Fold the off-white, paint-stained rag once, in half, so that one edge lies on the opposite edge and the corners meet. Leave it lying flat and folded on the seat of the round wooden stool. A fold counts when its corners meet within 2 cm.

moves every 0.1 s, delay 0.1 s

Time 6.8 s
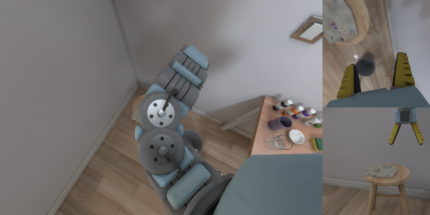C569 R530709358500600500547500588092e525595328

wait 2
R501501499
R502501498499501499500
R503502497499502499500
R503503497499502499500
R505504496498503499500
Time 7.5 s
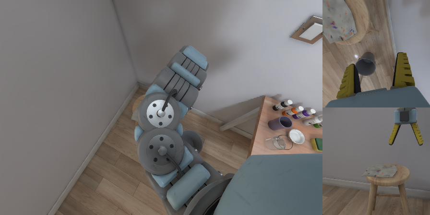C569 R531710357501600499549500587092e525596328

R506504495498503498500
R507505495498503498500
R506505494497504498500e494508500
R508505494497505497500e492508498
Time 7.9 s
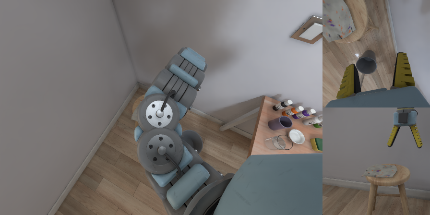C569 R534712354503600495553502585092e524599328

R508506493497505497500e493509498
R510507493497506497500e494510498
R510507493497506497500e494511498
R508506493497506496500e492510498
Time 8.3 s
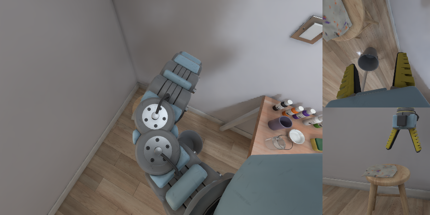C569 R537715351506599490560504580092e522603328

R508506493497506496500e491512497
R508506493497506496500e491513497
R508506495498507496500e492513497
R507506496498507496500e492515498
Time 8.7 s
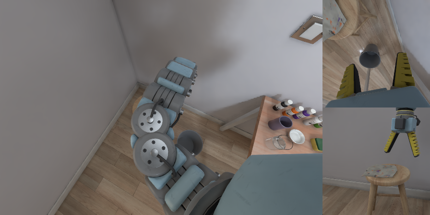C569 R541717348510598485568504573092e519608327

R506506495498506496500e491515496
R504505496498506497500e492514496
R502506498499506497500e492516496
R501506498499505497500e491515494
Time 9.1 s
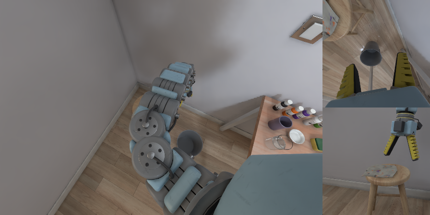C569 R543720347513597481575503566092e516615325

R499506498499505497500e490515494
R498505500499505497500
R495506500499504498500
R494507499499503499500e492520490
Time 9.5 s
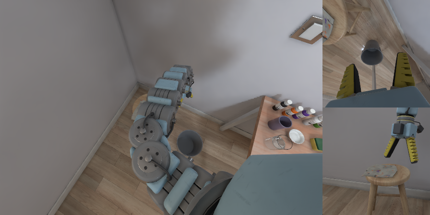C569 R543723346515596478580501560092e513621324

R492506499499503499500e491522488
R490506499e492519491
R487507501500501500500e493517491
R486508498499501500500e494517491
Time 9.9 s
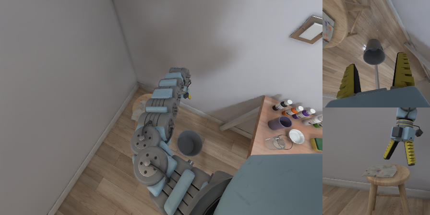C569 R538725346515596477582501557092e509630319

R485508495498501500500e494516491
R483508496498500500500e494515491
R482509493497499501500e496516492
R481509491497498501500e496516490
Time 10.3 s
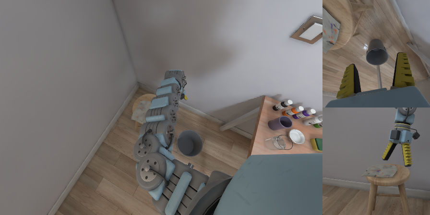C569 R531729344515595473583503556092e507636315

R481509490497498501500e497516489
R480509487496497501500e496515490
R482510485495497501500e498515490
R481509484495497502500e500514490
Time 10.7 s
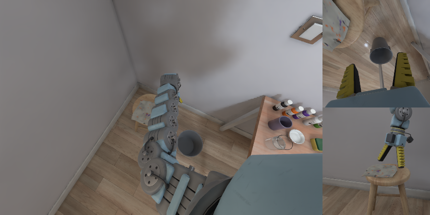C569 R523733339515594469580507560092e505643311

R483509481495497501500e500514489
R485509479494496501500e501513489
R485508478493496501500e502513491
R486508477493496501500e502513491
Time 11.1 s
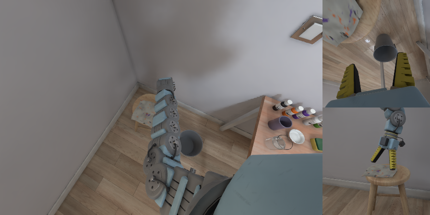C569 R515736331515591461576514563092e505649306

R488507475493496501500e503511490
R490506474493496500500e503511491
R491505475493496500500e502510492
R493506475493496500500e502510492
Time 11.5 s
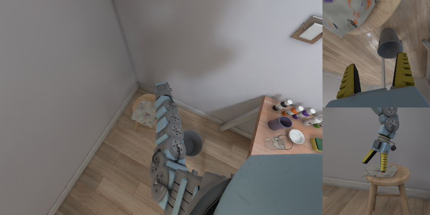C569 R510739320518587454572520566092e506654302

R495505475493496500500e502509493
R496503477493496499500e502509494
R497502478493497499500e502507493
R499502478494497499500e502506494
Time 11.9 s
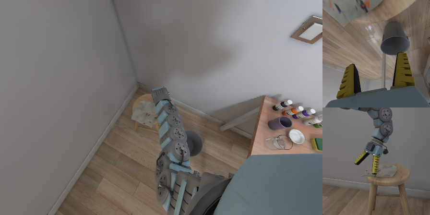C569 R508741310522582447568526568092e508657298

R499501480494497499500
R499501483495497500500
R500500485496498500500
R502501486496498499500
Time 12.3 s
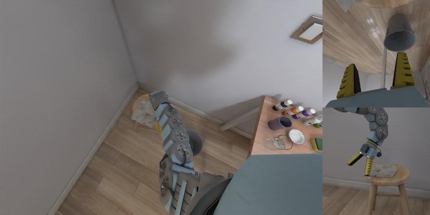C569 R507742301525577442565531569092e510660296

R501501489496498499500
R499500492497499499500
R500499494498499499500
R501500496
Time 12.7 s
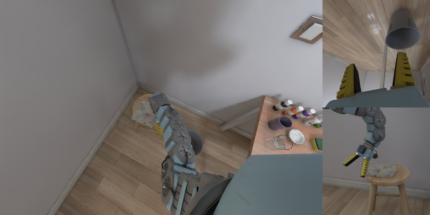C569 R508742297528574439564533569092e510661295

R500500498
hold
hold
hold
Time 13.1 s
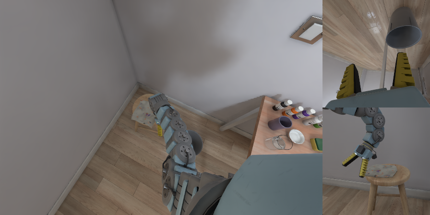C569 R508742296528574438564534569092e510661295

B501500499
B505500493
B512500481
B521500468
B529501457
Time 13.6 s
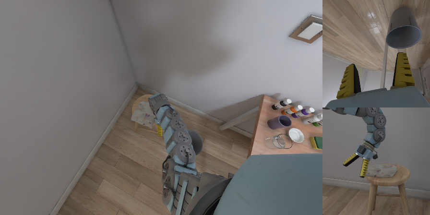C569 R508742296528574438564534569092e510661296

B537502447
B543504438
B547507431
B550509427
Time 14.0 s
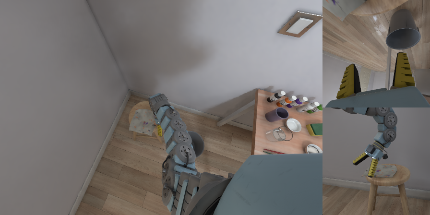C569 R508742296528574438564534569092e510661296

B551512425
B550516425
B547518427
B544519431
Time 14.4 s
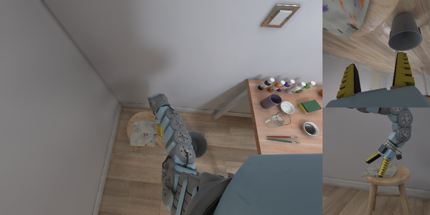C569 R508742296528574438564534569092e510661296

B539519437
B532518446
B525516456
B518513466
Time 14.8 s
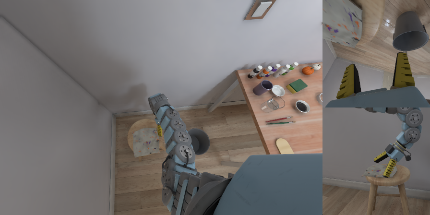C569 R508742296528574438564534569092e510661295

B511509478
B505504491
hold
hold
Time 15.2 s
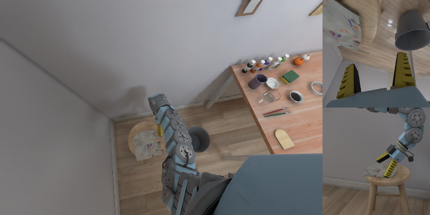C569 R508742296528574438564534569092e510661295

hold
hold
hold
R498503495502506504494
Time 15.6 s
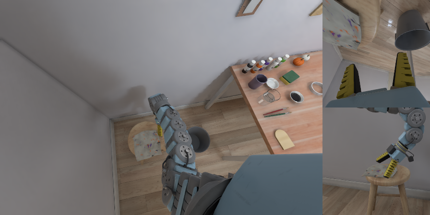C569 R508742296528574438564534569092e510661295

R497505490504512509500
R500506487505514511500
R497506487505515511500
R495506488504515511500
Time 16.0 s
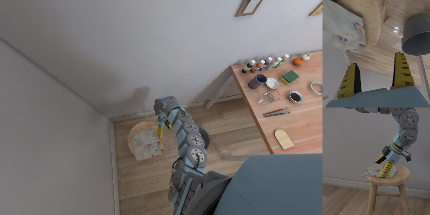C569 R506744291507580441571538560086e530663290

R497506489505515512500
R497506490505515512500
R498507490504516511500
R496506491505516512500
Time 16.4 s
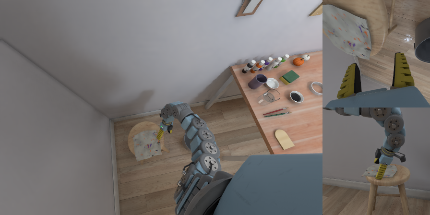C569 R504747287481583448575546546086e546665281

R497507492505515512500
R499508491505515511500
R497507494505515511500
R498507494505515511500
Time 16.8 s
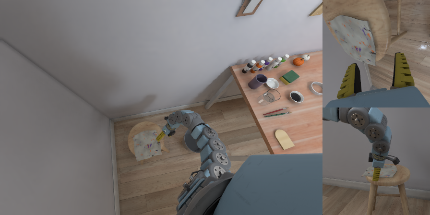C569 R503750283458582460576556534086e557668268

R498507494505515512500
R498508495506515512500
R499508496506515510500
R500505496504510507500
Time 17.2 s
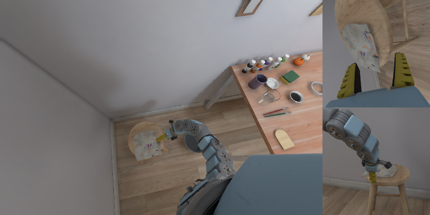C569 R502753281439576477572565523086e564673254

R501503498502505503500
hold
hold
R500500500
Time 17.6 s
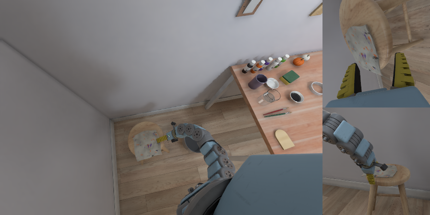C569 R502754281436574481571567521086e566674251

hold
R499503500
R496517498500500501500
R492531497
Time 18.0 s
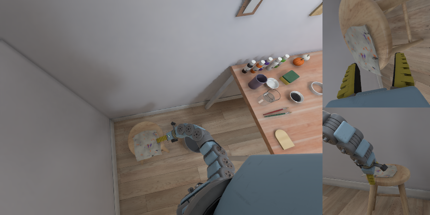C569 R501757281435574481571568521086e564676251

R493531497500500501500
R499525498
R501518500
R500512501
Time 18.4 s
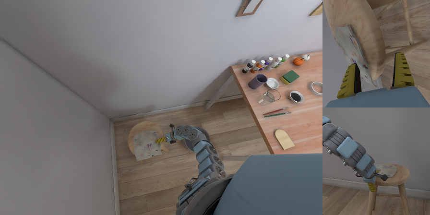C569 R499769280434572481569569520086e557684252

R500507500
R502505499500500500497
R504504501498500504500
R504503504497500509482
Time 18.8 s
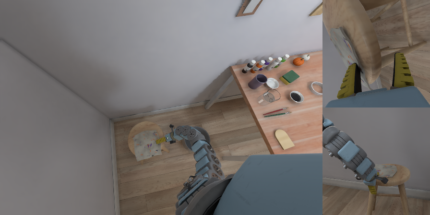C569 R500771280432570480567571519085e555685254

R505498508498500508500
R508493509499500503471
R511493509
R510494508500500498473
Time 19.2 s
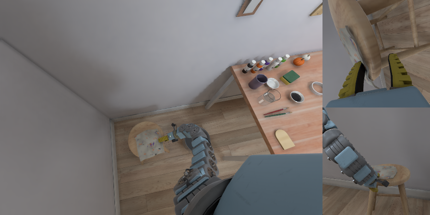C569 R502768283425563479561578518055e555685258

R508495508
R507496508500500498473
R507496508
R507496508501500499472
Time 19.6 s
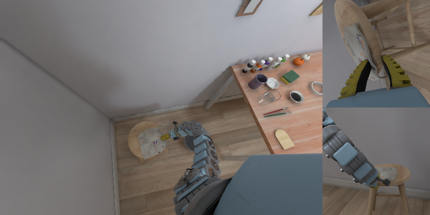C569 R504764286426564478561577517022e557683259

R507496506
R507496504
R506499502
hold
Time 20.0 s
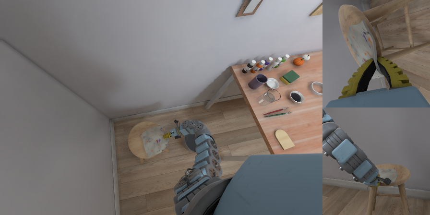C569 R507763287426564478562577518001e559682260

hold
hold
hold
hold
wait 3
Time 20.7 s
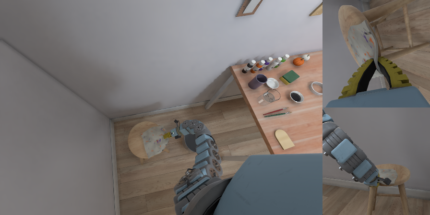C569 R507762287426564479562577518001e559682260

hold
hold
hold
hold
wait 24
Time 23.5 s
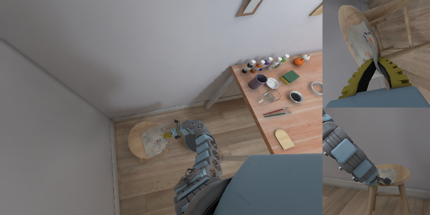C569 R507762287426564479562577518001e559682260

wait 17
R498496500501500494500
R495491499503499489500e512485491
R493488495504498487500
R492487496505499485500
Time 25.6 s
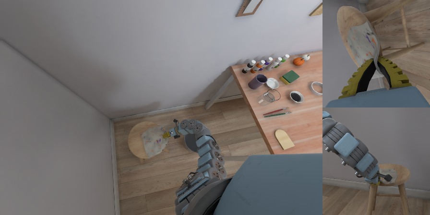C569 R505760287435573480570569521001e562676257

R489487495506499484500
R487489494506498483500
R486490493505498483500e489481510
R485492494505498484500e483488508
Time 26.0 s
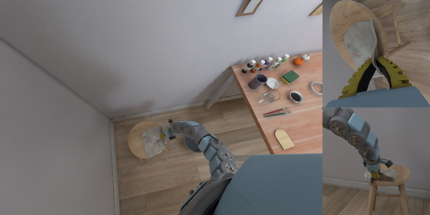C569 R500754285457589485584546528001e561666260

R484494494506498484500e478492510
R484495495506498483500
R485497496506498483500
R485500495506498483500
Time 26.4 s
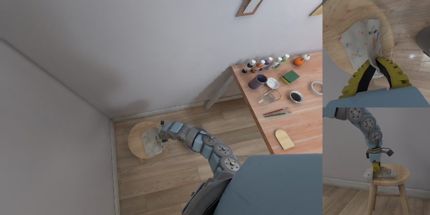C569 R493752282481598493592520534001e550664264

R485503496506498482500
R485504495507498482500
R486506495507498481500
R489508495506498481500
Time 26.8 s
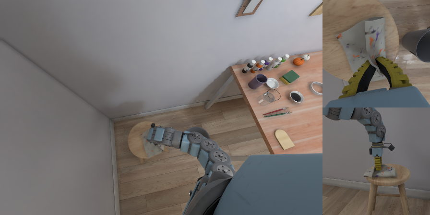C569 R486753280506600504592493537001e532669265

R487507496507498482500
R487506495507498482500
R489507493507498481500
R489505494508498481500
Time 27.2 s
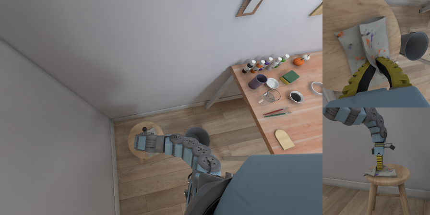C569 R481756278532594514586465538001e511676263

R488503494508498482500
R489501494508498481500
R489499494507498483500
R489499493
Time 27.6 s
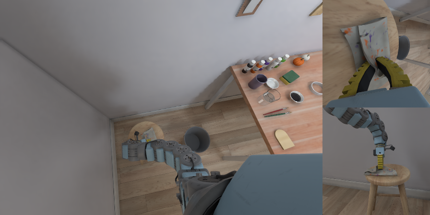C569 R475757276554580526573440534001e488679255

R491500493
R495500496500500498500
R494500496
R495500497
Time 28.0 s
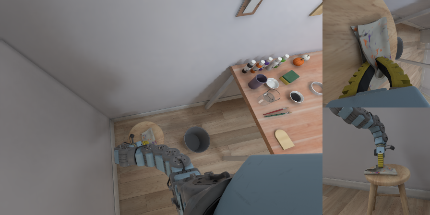C569 R471757274558577528569436533001e483680252

hold
hold
hold
hold
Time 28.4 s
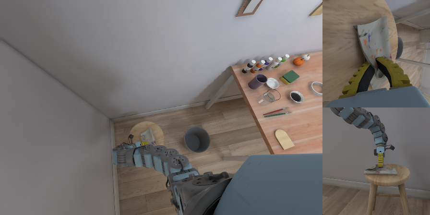C569 R471757274558577528569436533001e482680252

hold
hold
hold
hold
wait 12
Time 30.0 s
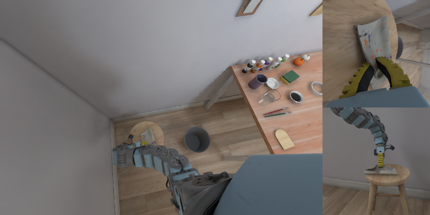C569 R471757274558577528569436533001e482680252

hold
hold
hold
hold
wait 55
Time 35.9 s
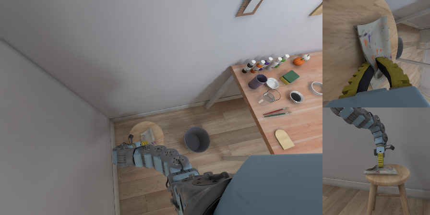C569 R471757274558577528569436533001e482680252

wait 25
R508491503501507498500e500493511
R517483507502513496500e499483525
R520482510502516495500e497477531
R518484507501516495500e496479527
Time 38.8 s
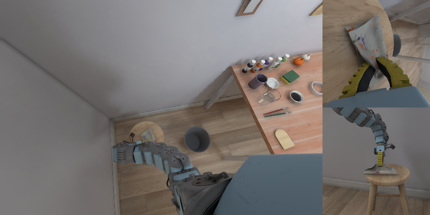C569 R475753275563574522570433524001e482674261

R511489504500510497500e497487516
hold
R502500499500501499500
hold
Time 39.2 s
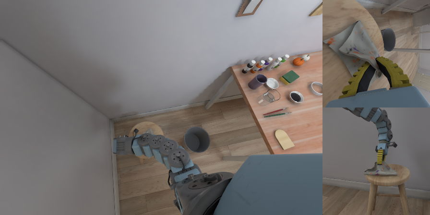C569 R479749277568572514571431515001e482671265

hold
hold
hold
hold
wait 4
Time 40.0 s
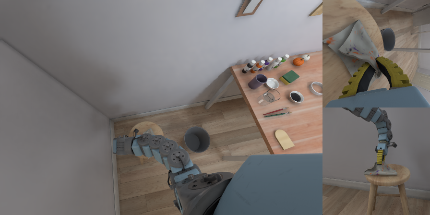C569 R479749277568572514570430515001e481671265

hold
hold
hold
hold
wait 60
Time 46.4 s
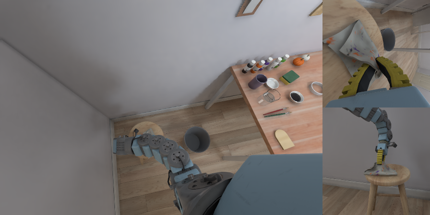C569 R479749277568572514570430515001e481671265

hold
hold
hold
hold
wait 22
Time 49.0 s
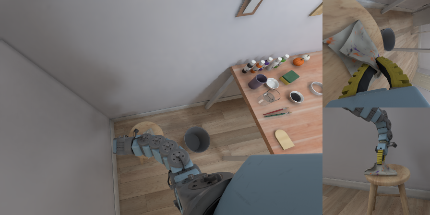C569 R479749277568572514570430515001e481671265

hold
hold
hold
hold
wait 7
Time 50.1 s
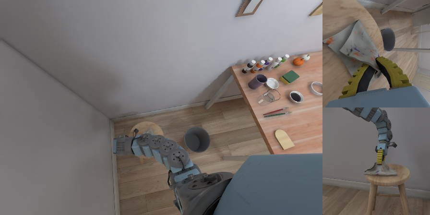C569 R479749277568572514570430515001e481671265

hold
hold
hold
hold
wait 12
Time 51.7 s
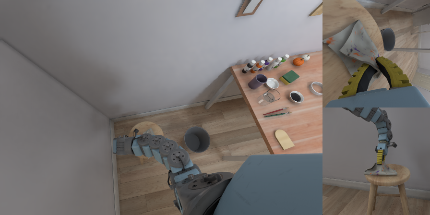C569 R479749277568572514570430515001e481671265

hold
hold
hold
hold
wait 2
